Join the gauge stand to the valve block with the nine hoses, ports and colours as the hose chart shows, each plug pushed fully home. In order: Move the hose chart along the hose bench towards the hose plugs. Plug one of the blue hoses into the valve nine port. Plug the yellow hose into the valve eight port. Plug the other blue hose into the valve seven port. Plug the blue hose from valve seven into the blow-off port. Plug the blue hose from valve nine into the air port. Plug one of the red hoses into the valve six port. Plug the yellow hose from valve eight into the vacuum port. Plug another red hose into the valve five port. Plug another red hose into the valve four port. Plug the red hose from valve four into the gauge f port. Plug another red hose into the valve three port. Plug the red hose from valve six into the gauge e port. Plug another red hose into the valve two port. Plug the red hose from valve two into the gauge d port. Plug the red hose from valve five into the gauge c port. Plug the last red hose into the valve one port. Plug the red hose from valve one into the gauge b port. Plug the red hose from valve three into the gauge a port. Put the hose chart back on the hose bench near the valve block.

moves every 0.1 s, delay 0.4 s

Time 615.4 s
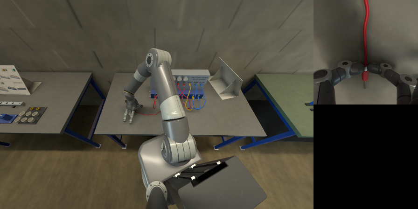C556 R445723378498600496463495407004t500485657i530625657m500512660r470625657e502574362 E476556

Rt500518488i500492506m500470477r500492506
R500498499t500518489i500492506r500492506
R500495499t500519489i500492506m500470477r500492505
R500491500i500492505m500471478r500492505
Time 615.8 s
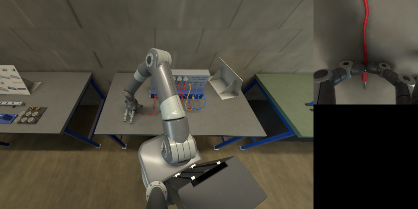C556 R445723378498600495463495407000t500486656i530619661m500509659r470619661e502574362 E476556

R500487500t500517490i500493505m500473481r500492505
R500486500t500515491i500496502m500476483r500492504
R500486500t500513493i500498501m500478486r500494504
R500489500t500511494i500502498m500481488r500498501
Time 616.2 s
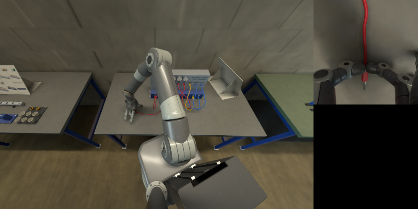C556 R445722378498600495463495407000t500487656i530611668m500509659r470610668e502574361 E476556

R500493500t500509495i500501499m500485491r500503499
R500496500t500507496i500502498m500488493r500506497
Rt500505497i500503498m500491495r500508496
Rt500503499i500506496m500494497r500508495
